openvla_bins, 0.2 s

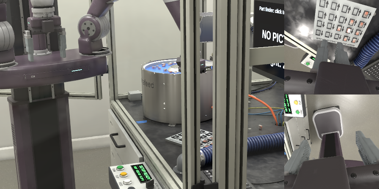R -302 -124 1507, 3 96 27, -88 16 -46, 94. L 192 -14 1807, 5 96 26, 72 15 -68, 18. Base. Camera 673, -4 -96 -27

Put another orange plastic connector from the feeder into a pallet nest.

128 128 128 128 128 128 255 121 98 148 128 122 127 49 128 128 128
